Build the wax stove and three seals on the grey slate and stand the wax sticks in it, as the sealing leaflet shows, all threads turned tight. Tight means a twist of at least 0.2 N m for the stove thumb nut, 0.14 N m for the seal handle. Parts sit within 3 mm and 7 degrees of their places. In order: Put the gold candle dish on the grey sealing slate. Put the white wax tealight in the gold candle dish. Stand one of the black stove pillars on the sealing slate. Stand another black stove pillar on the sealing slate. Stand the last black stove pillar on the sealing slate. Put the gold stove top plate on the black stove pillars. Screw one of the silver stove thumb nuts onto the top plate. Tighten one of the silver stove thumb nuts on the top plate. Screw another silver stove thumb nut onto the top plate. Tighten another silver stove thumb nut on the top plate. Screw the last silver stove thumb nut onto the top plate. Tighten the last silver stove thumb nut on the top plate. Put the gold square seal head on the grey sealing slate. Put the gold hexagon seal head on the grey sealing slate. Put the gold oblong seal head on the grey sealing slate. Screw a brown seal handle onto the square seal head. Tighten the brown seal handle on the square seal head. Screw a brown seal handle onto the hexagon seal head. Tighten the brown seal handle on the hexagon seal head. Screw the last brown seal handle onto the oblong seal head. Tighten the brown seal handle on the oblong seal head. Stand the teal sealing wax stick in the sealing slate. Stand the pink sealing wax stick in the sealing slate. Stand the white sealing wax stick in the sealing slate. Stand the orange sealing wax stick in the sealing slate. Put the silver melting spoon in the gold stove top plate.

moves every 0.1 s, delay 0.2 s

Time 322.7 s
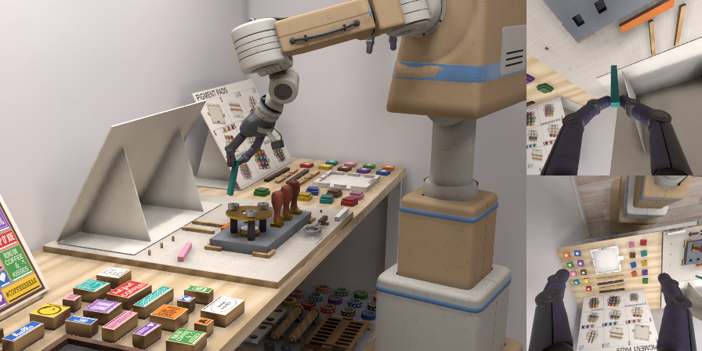C514 R580534766501600500444500417126t500426646i500574647e622461799 L487595686461585536421490440007t500513646i500490646e500521609

L508494462492546492500
L507496464496545492500
L506497466499542493500
L505500471502535494500
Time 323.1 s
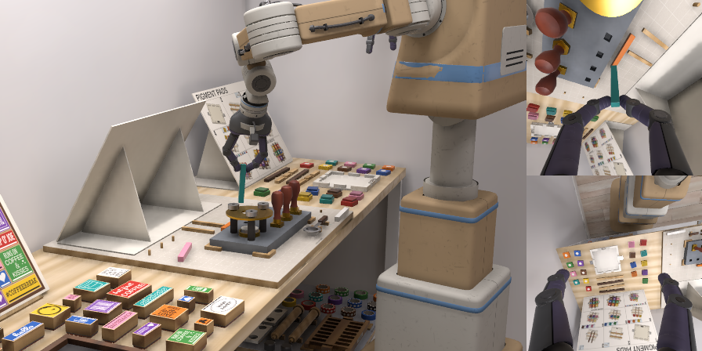C514 R580534765501600500444500417126t500426646i500574647e622461799 L491594668499592539400496506007t500513646i500490646e506514592

L504503479503526496500
L503508487502516497500
L503511494
L502511499500502499500t500495498i500508496
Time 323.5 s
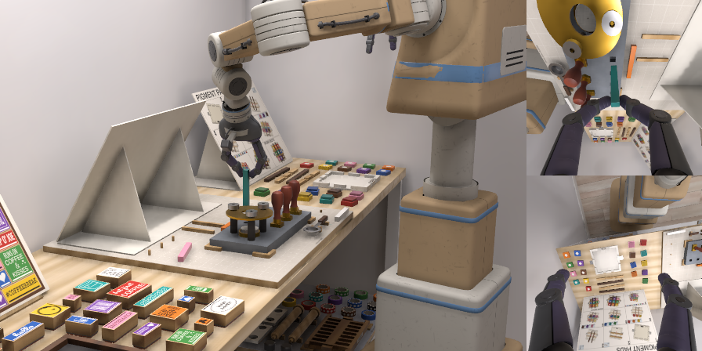C514 R580534765501600500444500417126t500426646i500574647e622461799 L492596660516590540407500536007t500513646i500490646e508513589

L502507500t500497499i500505498
L501503500
hold
Li500506498
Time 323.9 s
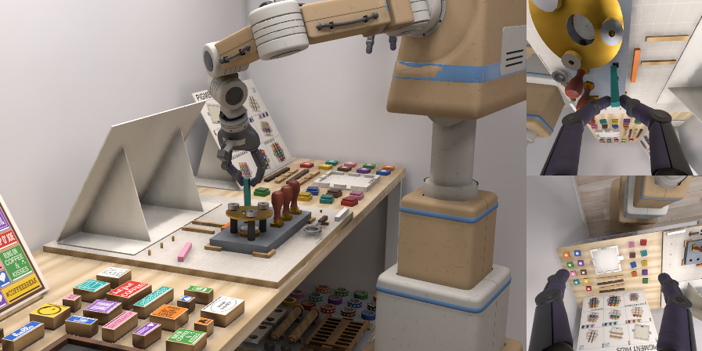C514 R580534765501600500444500417126t500426646i500574647e622461799 L492600660517590540408501538008t500514647i500489646e508515590

L502498501500500501500
hold
hold
hold
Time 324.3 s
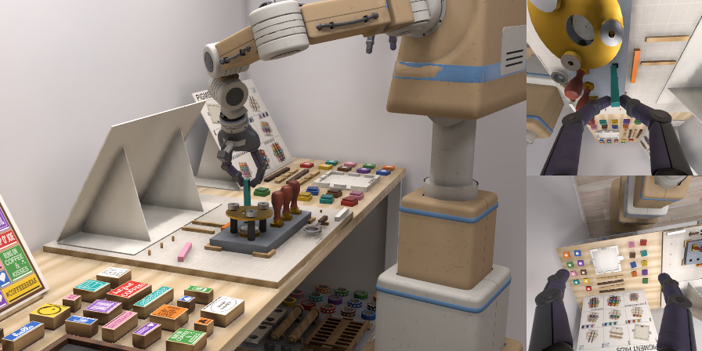C514 R580534765501600500444500417126t500426646i500574647e622461799 L492600660517590540408500538008t500514647i500489646e508515590

L501499500
hold
L501500503500500501500
L502502504499500502500
L502503503
L501503501
